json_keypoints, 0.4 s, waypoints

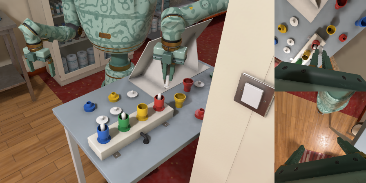R 332 -249 84, 0 0 -100, 0 100 0, 110. L 333 355 191, -1 -1 -100, 2 100 -1, 13. Base. Camera 1072 511 675, -75 -28 -60, -35 94 -1
{"right": {"points": [332.0, -249.3, 203.8, 332.0, -314.4, 83.8, 332.0, -184.4, 83.7]}, "left": {"points": [333.6, 355.9, 311.4, 333.3, 371.7, 191.3, 332.6, 338.5, 191.6]}, "base": [0.0, 0.0, 0.000]}

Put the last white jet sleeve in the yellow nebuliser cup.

{"right": {"points": [331.6, -249.6, 203.7, 331.6, -314.6, 83.7, 331.6, -184.6, 83.7]}, "left": {"points": [420.1, 294.5, 315.8, 420.4, 307.2, 195.8, 419.8, 281.4, 195.8]}}
